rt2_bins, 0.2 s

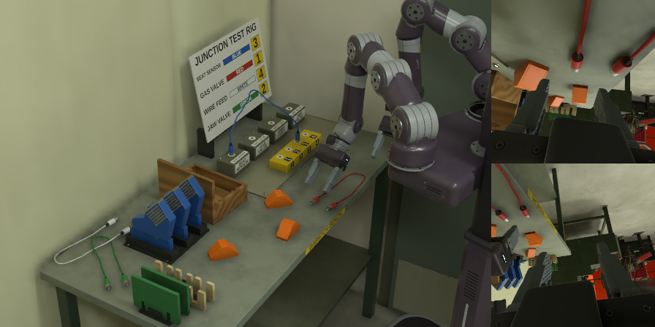R 231 62 164, -19 71 -68, -96 -26 -1, 61. L 371 205 62, -7 71 -70, -100 -9 1, 60. Base. Camera -965 1760 1381, 62 -58 -52, -68 -73 0

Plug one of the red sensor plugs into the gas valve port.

0 128 128 127 128 128 128 91 128 128 128 128 128 128 92 128 128 128
